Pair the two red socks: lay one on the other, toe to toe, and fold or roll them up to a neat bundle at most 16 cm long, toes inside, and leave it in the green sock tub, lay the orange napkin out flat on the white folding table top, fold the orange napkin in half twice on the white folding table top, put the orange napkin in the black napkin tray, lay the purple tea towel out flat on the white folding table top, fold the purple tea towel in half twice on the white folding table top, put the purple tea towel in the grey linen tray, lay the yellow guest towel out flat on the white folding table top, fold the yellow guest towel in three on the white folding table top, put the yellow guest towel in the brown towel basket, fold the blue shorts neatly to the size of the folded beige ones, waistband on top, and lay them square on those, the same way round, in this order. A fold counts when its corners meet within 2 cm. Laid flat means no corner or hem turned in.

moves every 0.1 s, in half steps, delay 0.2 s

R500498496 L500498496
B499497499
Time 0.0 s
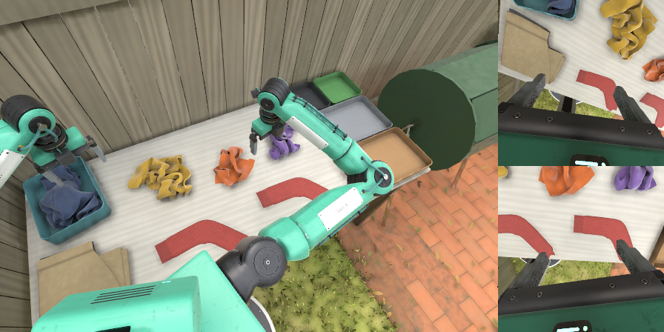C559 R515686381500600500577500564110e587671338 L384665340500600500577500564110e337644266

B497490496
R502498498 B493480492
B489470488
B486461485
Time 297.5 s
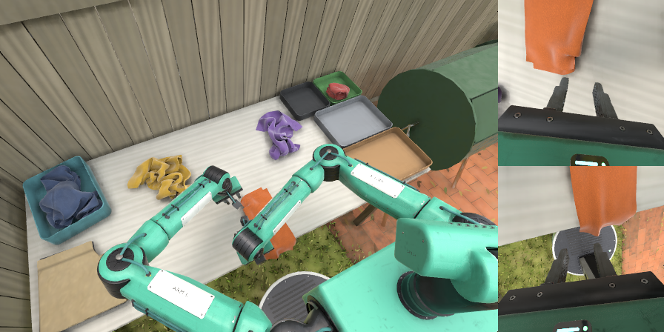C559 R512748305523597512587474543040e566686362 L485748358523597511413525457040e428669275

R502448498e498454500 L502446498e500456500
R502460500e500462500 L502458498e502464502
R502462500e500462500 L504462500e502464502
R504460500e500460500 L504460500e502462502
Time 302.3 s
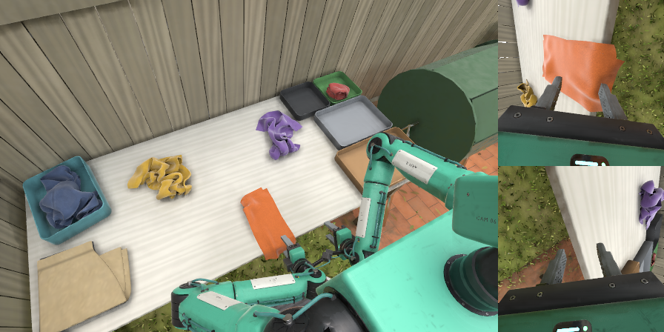C559 R579763333473565571478424561050e615683374 L536760316471560574520580443060e461707260

R510520490526490511500e543550465 L532520487528488511500e567544471
R508516490522490508500e535538471 L528520487524490509500e559540463
R504510494512494504500 L518524490e537524477
R500502498 L508526498504500502500
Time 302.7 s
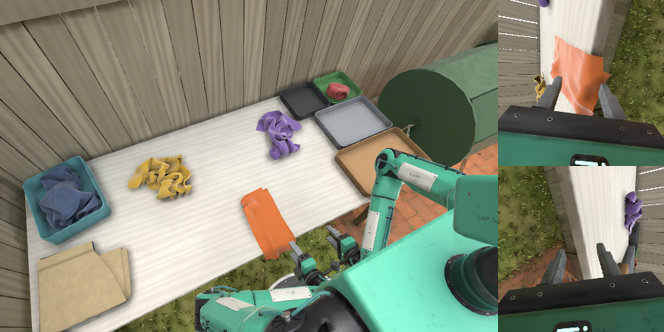C559 R582767331463550579479413545050e625694366 L543765314460541582517591463060e475716257

L502526502
L502526500500500500500
L504526500
L504522500
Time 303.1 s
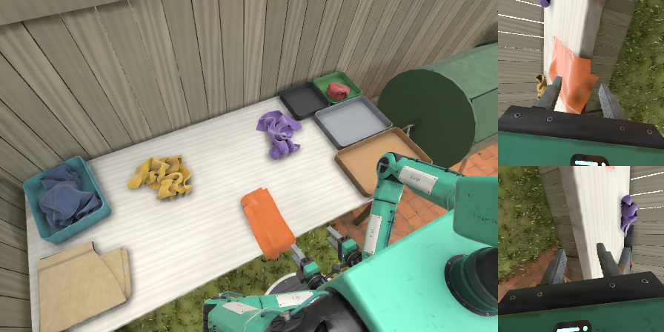C559 R582768331461547580479412542050e627697364 L545770314459537583516593467060e481720254

hold
L500502498
L500500498
hold
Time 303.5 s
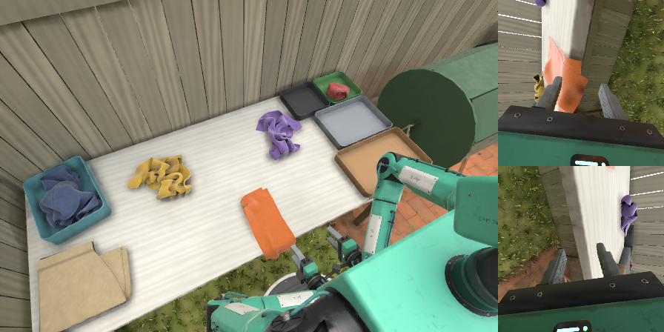C559 R582768331461547580479412542050e627697364 L545774314459537583516593467060e483721253

hold
hold
R498498496 L498500496
L496500496
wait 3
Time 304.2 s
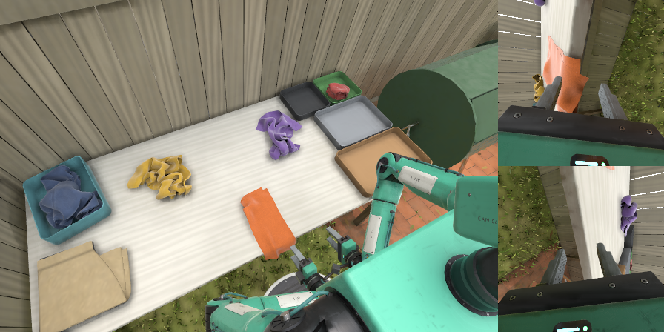C559 R582768330461547580479412542050e626697364 L545775314459537583516593467060e482721253

L500498506
L498496514
L496496520
L494496522
L494496520
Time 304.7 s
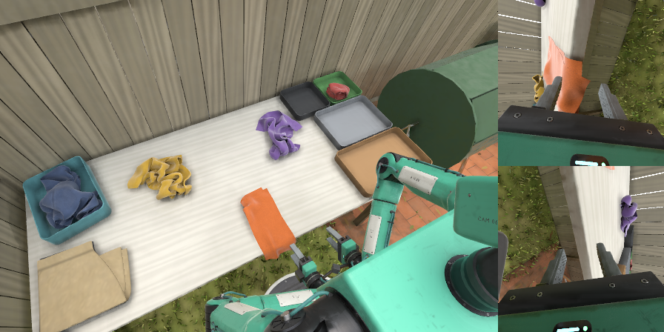C559 R582768330461547580479412542050e626697364 L544774316459537583516593467060e482721254

L496494518
L498490510e496494514
L502486502
L504482492
